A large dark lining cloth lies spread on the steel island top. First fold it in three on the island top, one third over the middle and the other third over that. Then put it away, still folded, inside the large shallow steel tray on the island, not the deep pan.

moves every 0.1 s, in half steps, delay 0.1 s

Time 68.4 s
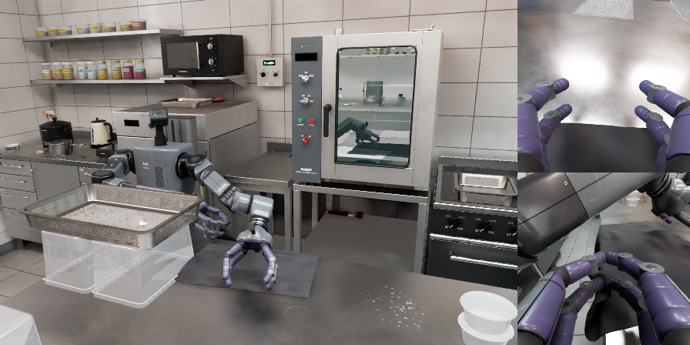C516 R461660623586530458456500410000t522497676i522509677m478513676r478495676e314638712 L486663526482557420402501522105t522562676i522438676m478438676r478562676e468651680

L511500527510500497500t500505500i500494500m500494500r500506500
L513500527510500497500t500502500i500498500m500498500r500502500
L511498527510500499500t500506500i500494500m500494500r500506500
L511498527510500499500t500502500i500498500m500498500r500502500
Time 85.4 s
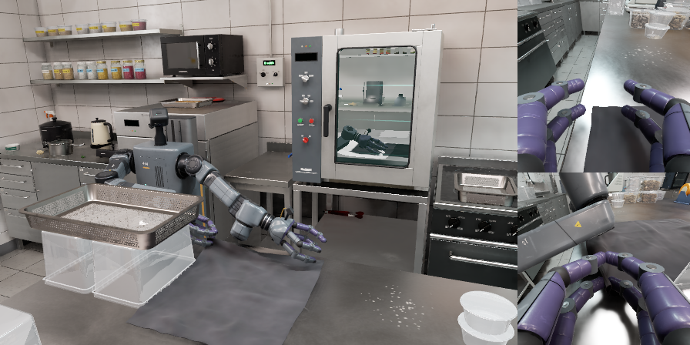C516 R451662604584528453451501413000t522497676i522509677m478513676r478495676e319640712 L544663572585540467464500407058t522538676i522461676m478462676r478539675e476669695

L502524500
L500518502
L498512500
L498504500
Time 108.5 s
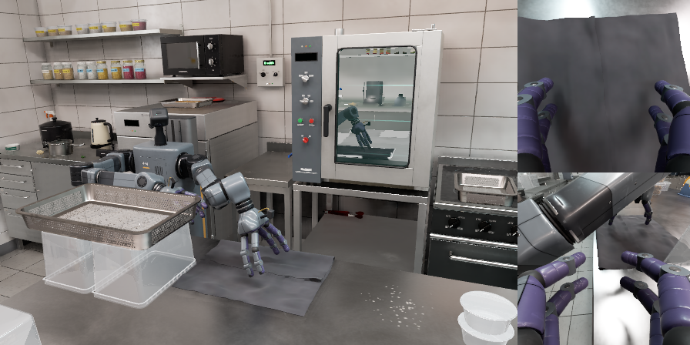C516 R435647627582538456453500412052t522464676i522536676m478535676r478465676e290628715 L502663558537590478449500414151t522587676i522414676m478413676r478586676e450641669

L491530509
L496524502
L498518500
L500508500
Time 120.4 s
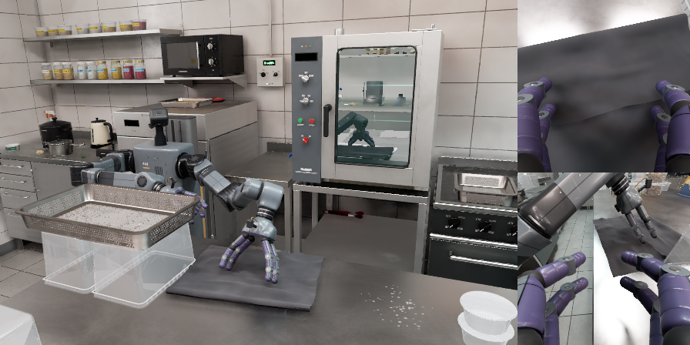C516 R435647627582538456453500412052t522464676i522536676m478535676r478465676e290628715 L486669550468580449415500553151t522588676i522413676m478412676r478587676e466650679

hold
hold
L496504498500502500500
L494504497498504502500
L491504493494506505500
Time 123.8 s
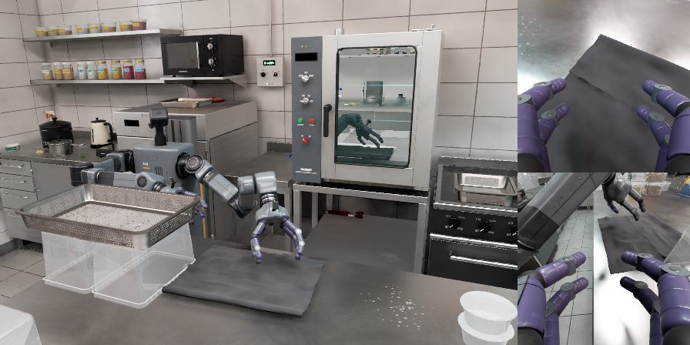C516 R435647627582538456453500412052t522464676i522536676m478535676r478465676e290628715 L512656552514570430402500481111t522565676i522435676m478435676r478563676e476662690

R507506491500500498500 L531498513496470496500t500497500i500505500m500505500
R513508487t500499500i500501500m500501500r500499500 L530502515493472495500t500493500i500504500m500505500r500495500
R516512482498500498500 L530504517491472493500t500497500i500505500m500505500r500496500e510520519
R516512476498500496500 L530504521491470491500t500494500i500505500m500505500r500495500
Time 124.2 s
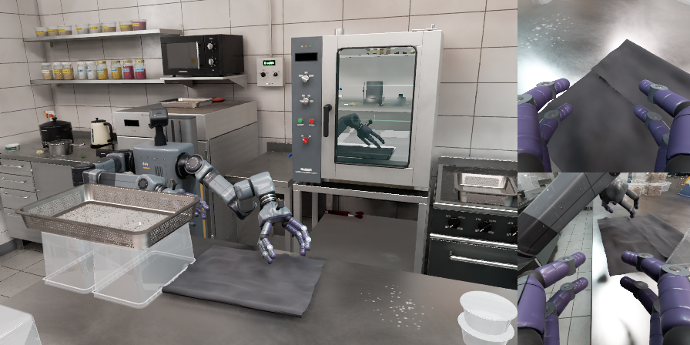C516 R437649625582537456453500412053t522464676i522536676m478536676r478464676e292629714 L519656555531567432408501460101t522560676i522440676m478440676r478558676e476664691

R518514476498498496500 L528504521493470491500t500498500i500505500m500505500r500495500
R516514476498500496500t500499500i500501500m500501500r500499500 L526506521493470491500t500494500i500505500m500505500r500495500
R516514478498500496500 L526506521491470491500t500498500i500505500m500505500r500495500
R518514478498500496500 L528506521491470491500t500494500i500505500m500505500r500495500
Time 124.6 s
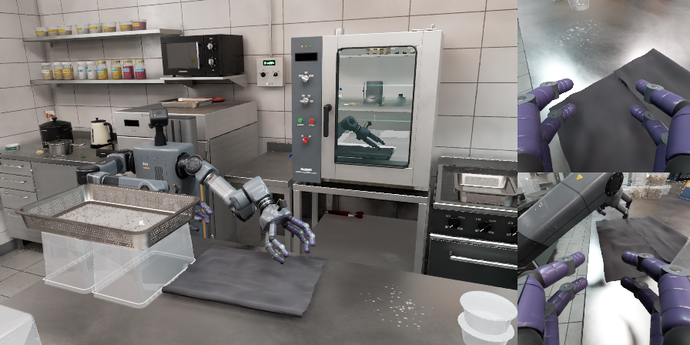C516 R441652620583534456453500411055t522463676i522537676m478536676r478464676e297632713 L526657560550560437420504440090t522555676i522446676m478446676r478553676e477668694

R518514476498500496500 L530506519493472491500t500497500i500505500m500505500r500495500
R518514476498500496500i500501500m500501500r500499500e532508495 L528506519493472491500t500496500i500505500m500505500r500495500
R518514476498500496500 L528506519491470491500t500495500i500505500m500505500r500496500
R516512476498500496500t500499500m500501500r500499500 L528506521491470491500i500505500m500505500r500495500e500500500
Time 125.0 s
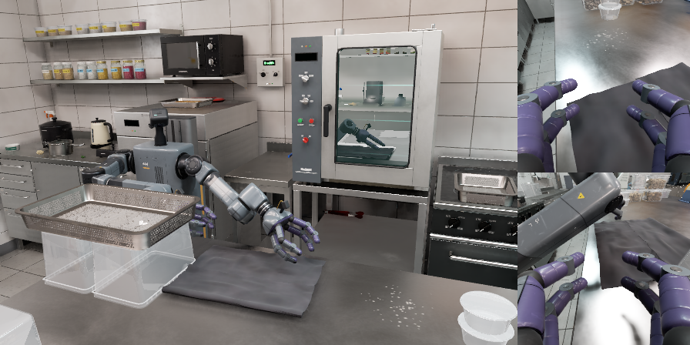C516 R445655615585531456454500411056t522463676i522537676m478537676r478463676e304635712 L534658565566552446435504424080t522550676i522452676m478452676r478547676e476671695

R516514476 L528506521493470491500t500495500i500505500m500505500r500496500
R518514478498500496500 L530506521493470491500t500495500i500505500m500505500r500495500
R516512478 L528506517491472493500t500495500i500505500m500505500r500496500
R514512478500500498500i500501500m500501500r500499500 L526504515491474493500t500495500i500505500m500504500r500496500
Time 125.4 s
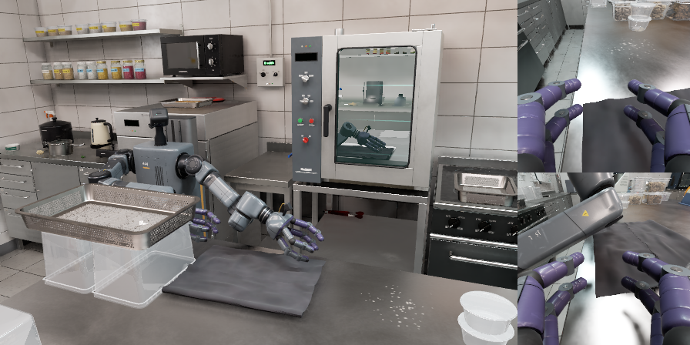C516 R449658610586528456455500411057t522462676i522538676m478538676r478462676e311639712 L541659570580545460454502411067t522544676i522457676m478458676r478542676e475671695

R512508485500500496500 L520502514495480494500i500505499m500505499r500495499
R507506489 L511500511498488496500t500489498i500516497m500516497r500484497
L505498506498494496500t500498500i500501500m500501500r500499500
R500500500 Li500497501r500504501
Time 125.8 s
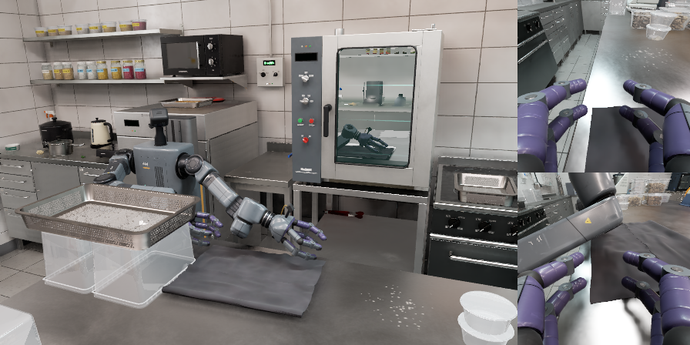C516 R451660606586526456455501411057t522462676i522538676m478538676r478462676e317643712 L545660572586541468465500406048t522535675i522468674m478468674r478532674e474670692

hold
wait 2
Li500499500m500499500
R498498500
R498496500
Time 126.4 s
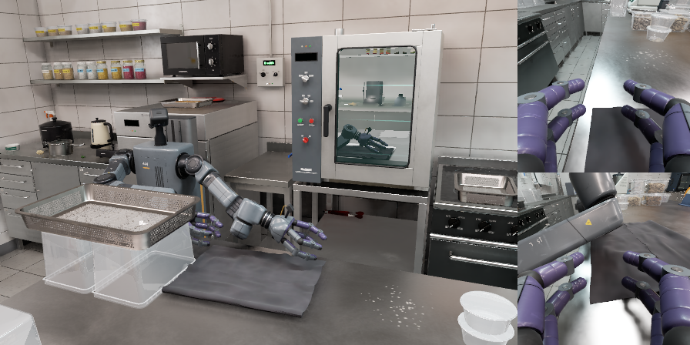C516 R451660606586526456455501411057t522462676i522538676m478538676r478462676e318643712 L545660572586540469466500406057t522538676i522462676m478462676r478539676e474670692

hold
hold
hold
R500504502 L500504502
R502510502 L500510502
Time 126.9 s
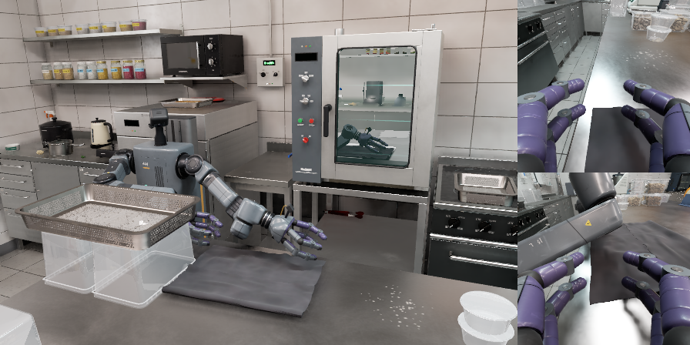C516 R451660606586526456455501411057t522462676i522538676m478538676r478462676e318643712 L545660572586540469466500406057t522538676i522462676m478462676r478539676e474670692

R504518502498500500500 L502518500
R506524503498500498500 L502524500
R506528503 L502528500
R506526501 L502526500
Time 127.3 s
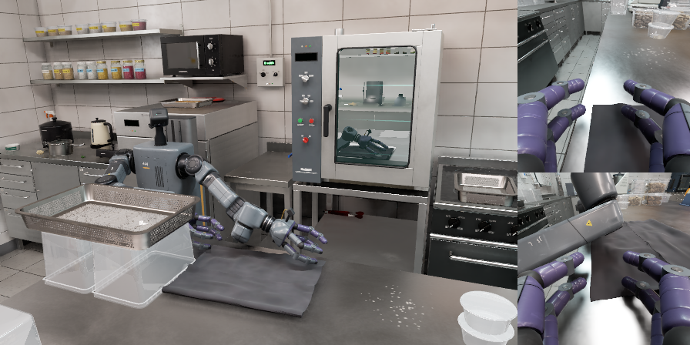C516 R452664607586526456455500411057t522462676i522538676m478538676r478462676e318645713 L545664572586540469466500406057t522538676i522462676m478462676r478539676e474672693

R504518502 L500520500
R500512502500500498500 L500512500
R498506500 L500504502
hold
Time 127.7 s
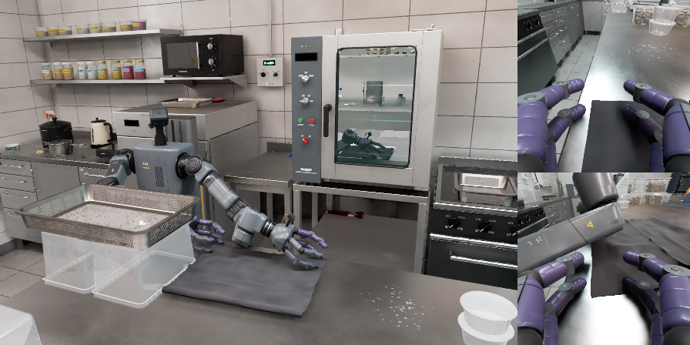C516 R453668607586524456455500411057t522462676i522538676m478539676r478462676e319648713 L546668572586540469466500406057t522538676i522462676m478462676r478539676e473673694

L500504500
R500504500 Le504496502
hold
hold
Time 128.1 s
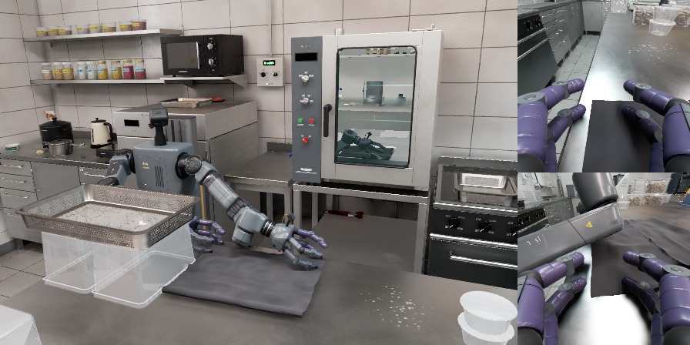C516 R453668607586524456455500411057t522462676i522538676m478539676r478462676e320649713 L546668572586540469466500406057t522538676i522462676m478462676r478539676e474673694

Rt500504500i500495500m500496500r500504500 Lt500496500i500504500m500503500r500496500
Rt500505500m500495500r500505500 Lt500495500i500505500m500504500r500495500
Rt500505500i500494500r500505500 Lt500495500i500505500
Rt500505500i500494500m500495500r500505500 Lt500495500i500505500m500505500r500495500
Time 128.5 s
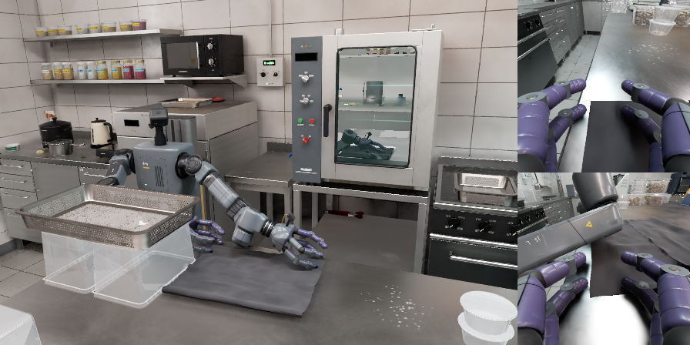C516 R453668607586524456455500411049t522466676i522534676m478536676r478465676e319649713 L546668572586540469466500406050t522534676i522465676m478463676r478536676e474673694

Rt500505500i500494500m500495500r500505500 Lt500495500i500505500m500505500r500495500
Rt500505500i500494500m500495500r500505500 Lt500495500i500505500r500495500
Rt500505500i500494500m500495500r500505500 Lt500495500i500505500m500505500r500495500
Rt500505500i500494500m500495500r500505500 Lt500495500i500505500m500505500r500495500
